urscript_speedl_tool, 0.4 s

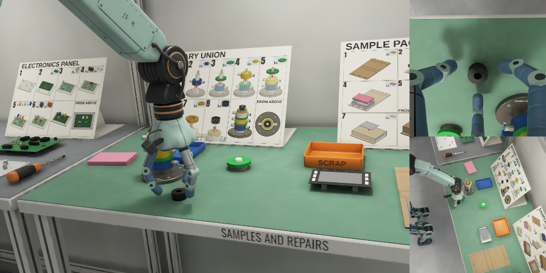R -86 322 743, 0 100 0, -61 0 79, 66, tips 0 -41 146, 35 20 147, -35 20 147. Camera 352, -3 28 96, 100 9 0

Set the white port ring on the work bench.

speedl(in_tool([-0.003, 0.006, -0.180, 0.00, 0.00, 0.00]), a=5)
rq_move(126)
set_thumb([0.000, 0.000, 0.000])
set_index([0.000, 0.000, 0.000])
set_middle([0.000, 0.000, 0.000])
